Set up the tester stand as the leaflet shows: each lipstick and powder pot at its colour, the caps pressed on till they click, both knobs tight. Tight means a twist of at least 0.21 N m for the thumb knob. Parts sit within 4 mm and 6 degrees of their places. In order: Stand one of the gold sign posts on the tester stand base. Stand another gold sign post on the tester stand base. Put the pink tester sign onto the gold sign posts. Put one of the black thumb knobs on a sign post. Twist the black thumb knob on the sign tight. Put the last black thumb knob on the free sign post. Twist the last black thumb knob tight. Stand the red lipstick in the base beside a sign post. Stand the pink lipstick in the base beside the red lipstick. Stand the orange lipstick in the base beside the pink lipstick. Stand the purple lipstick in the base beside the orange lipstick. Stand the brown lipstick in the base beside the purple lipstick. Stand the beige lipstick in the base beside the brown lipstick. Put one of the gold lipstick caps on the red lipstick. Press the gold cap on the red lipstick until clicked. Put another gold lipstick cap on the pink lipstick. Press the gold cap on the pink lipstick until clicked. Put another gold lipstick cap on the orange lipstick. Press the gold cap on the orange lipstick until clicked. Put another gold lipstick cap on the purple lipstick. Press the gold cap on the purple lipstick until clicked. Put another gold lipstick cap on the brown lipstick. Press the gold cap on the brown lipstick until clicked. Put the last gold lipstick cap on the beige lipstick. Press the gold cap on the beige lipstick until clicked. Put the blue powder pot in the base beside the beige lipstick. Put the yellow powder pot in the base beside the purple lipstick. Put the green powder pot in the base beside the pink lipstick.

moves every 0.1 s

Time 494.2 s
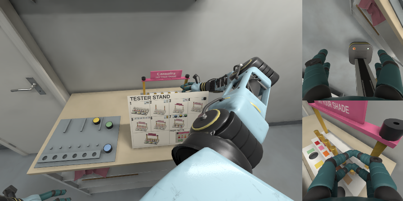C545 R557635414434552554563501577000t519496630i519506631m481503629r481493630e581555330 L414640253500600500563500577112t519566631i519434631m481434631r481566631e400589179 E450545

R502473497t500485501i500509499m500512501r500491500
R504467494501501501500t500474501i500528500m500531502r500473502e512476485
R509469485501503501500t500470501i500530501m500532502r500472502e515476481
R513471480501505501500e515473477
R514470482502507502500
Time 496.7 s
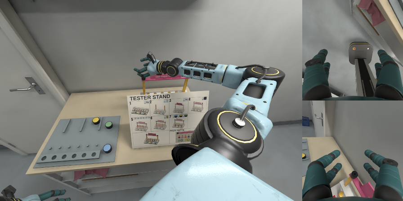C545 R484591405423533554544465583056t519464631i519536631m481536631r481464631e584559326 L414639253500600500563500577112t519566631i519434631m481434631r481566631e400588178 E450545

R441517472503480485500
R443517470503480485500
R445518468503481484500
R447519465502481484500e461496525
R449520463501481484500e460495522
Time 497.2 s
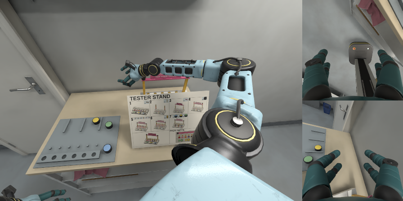C545 R460599393419549534510455589056t519464631i519536631m481536631r481464631e570558337 L414639253500600500563500577112t519566631i519434631m481434631r481566631e400588178 E450545

R453521460500481485500e459496520
R456523456500481484500e460496518
R460525452499481484500e459498514
R464526449499481484500e459499512
R469529446498481484500e459499511
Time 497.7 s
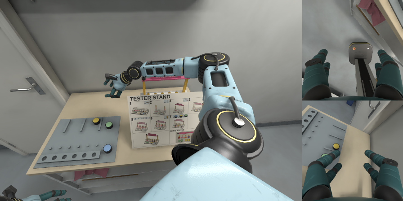C545 R444609377425565515480457588056t519464631i519536631m481536631r481464631e554557344 L414640253500600500563500577112t519566631i519434631m481434631r481566631e400588177 E450545

R474530443497482483500
R481532441497483483500
R487534439497484483500
R494536439497485483500
R500537439497486483500
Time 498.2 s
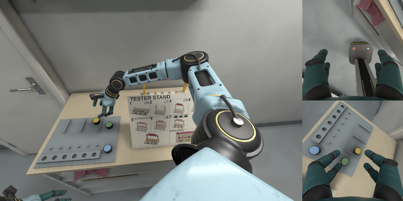C545 R435624351443582494447470579056t519464631i519536631m481536631r481464631e539557346 L414640253500600500563500577112t519566631i519434631m481434631r481566631e401588177 E450545

R506538440498487482500e467502500
R510539441498488481500
R513538443498489480500
R514536446498490480500
R513530455498491483500
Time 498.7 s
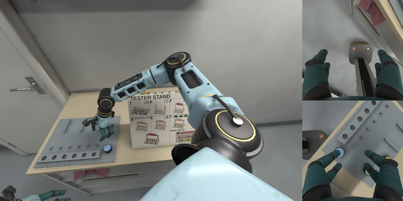C545 R439640327469594483429489569056t519464631i519536631m481536631r481464631e526558346 L414639253500600500563500577112t519566631i519434631m481434631r481566631e400588178 E450545

R511523466499493486500
R508514479499496491500
R504507489
hold
R501501498
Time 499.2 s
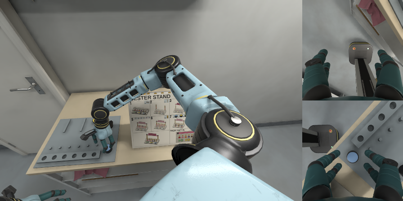C545 R442647318483597481424499565056t519464631i519536631m481536631r481464631e519560344 L414639253500600500563500577112t519566631i519434631m481434631r481566631e401588178 E450545

R501500499
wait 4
R501500500
hold
hold
hold
R500511498
R498523496500500499500
R497529494e485513494
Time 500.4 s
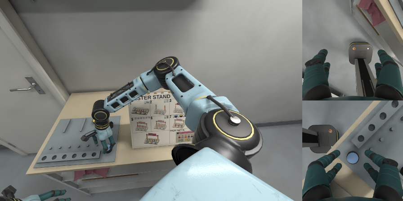C545 R442649318483597481424499565056t519464631i519536631m481536631r481464631e518562344 L414639253500600500563500577112t519566631i519434631m481434631r481566631e400588178 E450545

R496526494e486511494
R497519495
R499515496
hold
R501504498
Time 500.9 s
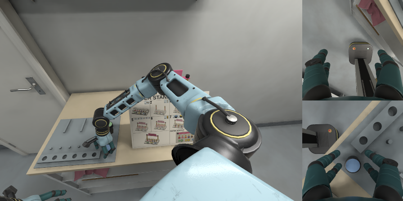C545 R440659317484597480424500565056t519464631i519536631m481536631r481464631e514567342 L414640253500600500563500577112t519566631i519434631m481434631r481566631e401588178 E450545

hold
hold
hold
R500501499t500506500i500494500m500494500r500506500
Rt500502500i500498500m500498500r500502500
Rt500505500i500492499m500492499r500508499
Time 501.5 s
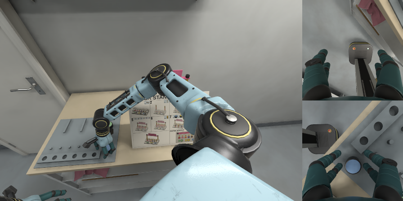C545 R440660316484597481424500565050t519467631i519533631m481533631r481467631e513567342 L414640253500600500563500577112t519566631i519434631m481434631r481566631e401588178 E450545

Rt500505500i500495500m500495500r500505500
R501500499i500495500m500495500r500505500
Rt500505500i500496500m500496500r500505500
Rt500505500i500496500m500495500
Rt500502499r500504499
Rt500504499i500492498m500491498r500509498
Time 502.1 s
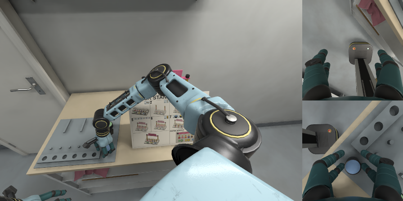C545 R440660316484597481424500565035t519475631i519526631m481529631r481472631e513567342 L414640253500600500563500577112t519566631i519434631m481434631r481566631e401588178 E450545

Rt500503499i500492498m500490498r500510498
hold
Ri500497499
hold
hold
R501490500
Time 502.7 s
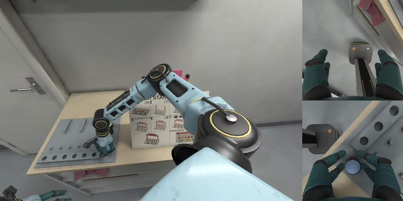C545 R440660316484597481424500565025t519477630i519518629m481528631r481473631e513567342 L414640253500600500563500577112t519566631i519434631m481434631r481566631e401588178 E450545

R501481500500499500500
R501472500499495500500
R501469500499491500500
R501472500499489500500
R500477499500489500500
